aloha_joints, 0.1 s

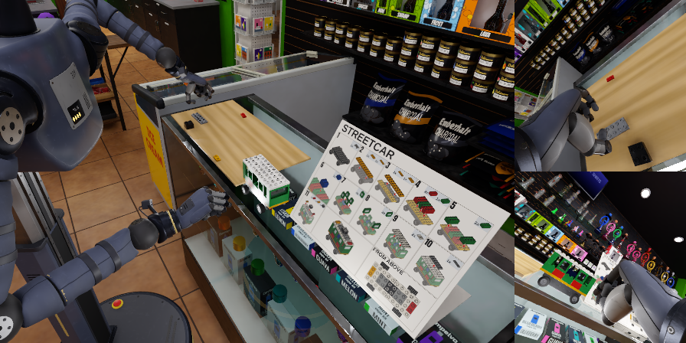R joints -3 34 -48 114 -93 -30 111, 452 -48 73, 79 36 -50, 45 21 87, 0, tips 21 44 80, 18 47 124, 6 43 74, -10 40 66, -22 39 60. L joints 58 114 -95 120 36 -31 74, 316 564 88, 1 0 -100, -86 -51 -1, 23, tips 16 -20 107, 16 -74 108, 6 -43 74, -10 -40 66, -21 -39 60. Torso joints 864. Base. Camera 511 -748 674, 2 82 -58, 100 -3 0
[1.010, 1.998, -1.663, 2.097, 0.635, -0.538, 1.300, 0.24, 0.016, -0.020, 0.107, 0.016, -0.074, 0.108, 0.006, -0.043, 0.074, -0.010, -0.040, 0.066, -0.021, -0.039, 0.060, -0.058, 0.587, -0.846, 1.987, -1.631, -0.526, 1.945, 0.00, 0.021, 0.044, 0.080, 0.018, 0.047, 0.124, 0.006, 0.043, 0.074, -0.010, 0.040, 0.066, -0.022, 0.039, 0.060, 0.864, 0.000, 0.000, 0.000]

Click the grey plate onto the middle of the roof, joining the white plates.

[1.017, 2.000, -1.730, 2.036, 0.591, -0.461, 1.320, 0.24, 0.016, -0.020, 0.107, 0.016, -0.074, 0.108, 0.006, -0.043, 0.074, -0.010, -0.040, 0.066, -0.021, -0.039, 0.059, -0.058, 0.587, -0.845, 1.987, -1.630, -0.526, 1.945, 0.00, 0.021, 0.045, 0.080, 0.018, 0.047, 0.125, 0.006, 0.043, 0.074, -0.010, 0.040, 0.066, -0.022, 0.039, 0.060, 0.864, 0.000, 0.000, 0.000]
